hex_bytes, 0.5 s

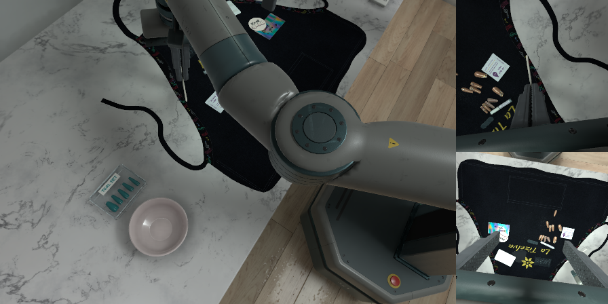R 150 389 529, 0 100 0, -56 0 -83, 128. L -53 574 445, 0 100 0, -98 0 -20, 3. Camera 635, 8 91 40, 100 -9 0

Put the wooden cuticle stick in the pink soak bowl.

800800800800800800000AE09056537FC916801FFF
